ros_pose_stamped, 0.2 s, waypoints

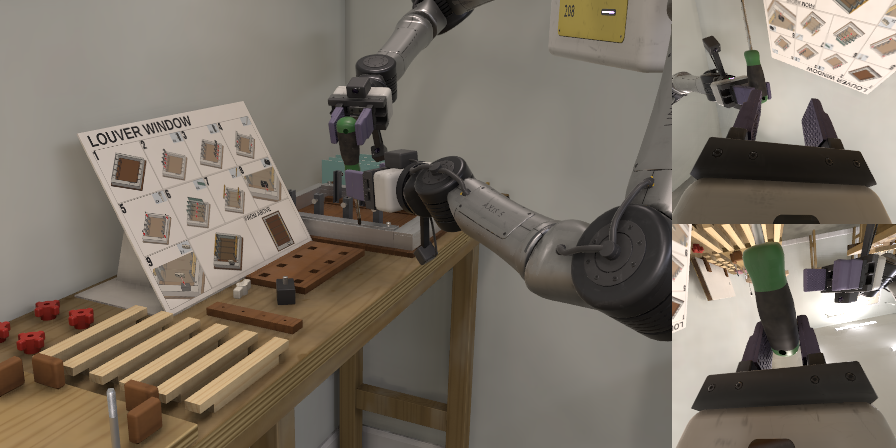R 385 -195 253, 39 85 -36, -91 42 0, 33. L 367 -72 201, 47 -88 -9, 88 47 -4, 52. Base. Camera 527 1003 453, -10 -95 -28, -99 10 0
right_pose: {position: {x: 0.3854, y: -0.1946, z: 0.2534}, orientation: {x: -0.442, y: 0.695, z: 0.305, w: 0.477}}
right_gripper: {position: 0.0325}
left_pose: {position: {x: 0.3666, y: -0.0719, z: 0.2007}, orientation: {x: 0.367, y: 0.639, z: -0.359, w: 0.573}}
left_gripper: {position: 0.0519}
base: {forward: 0.0000, left: 0.0000, turn_left: 0.000}

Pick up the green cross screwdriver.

right_pose: {position: {x: 0.3858, y: -0.1819, z: 0.2524}, orientation: {x: -0.435, y: 0.671, z: 0.328, w: 0.503}}
right_gripper: {position: 0.0242}
left_pose: {position: {x: 0.3649, y: -0.0806, z: 0.2022}, orientation: {x: 0.372, y: 0.619, z: -0.370, w: 0.584}}
left_gripper: {position: 0.0520}
base: {forward: 0.0000, left: 0.0001, turn_left: 0.000}
